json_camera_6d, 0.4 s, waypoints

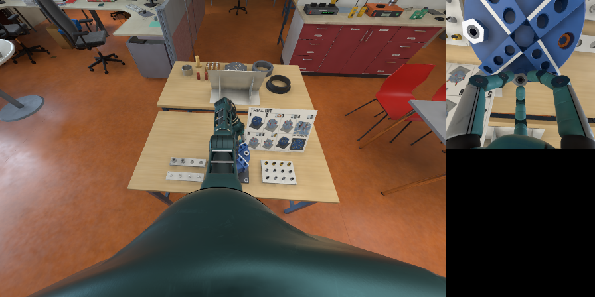R 64 -45 866, 0 53 85, -88 -40 25, 27, tips 0 -22 152, 19 11 152, -18 11 152. Camera 917, 0 -53 -85
{"arm": {"position": [0.064, -0.045, 0.866], "rotation": [-0.475, 0.748, -0.463, -0.880, -0.402, 0.252], "gripper": 0.027, "thumb": [0.000, -0.022, 0.152], "index": [0.019, 0.011, 0.152], "middle": [-0.018, 0.011, 0.152]}}

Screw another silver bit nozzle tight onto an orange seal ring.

{"arm": {"position": [0.063, -0.045, 0.866], "rotation": [-0.188, 0.834, -0.518, -0.982, -0.159, 0.101], "gripper": 0.036, "thumb": [0.000, -0.026, 0.152], "index": [0.022, 0.013, 0.152], "middle": [-0.023, 0.013, 0.152]}}
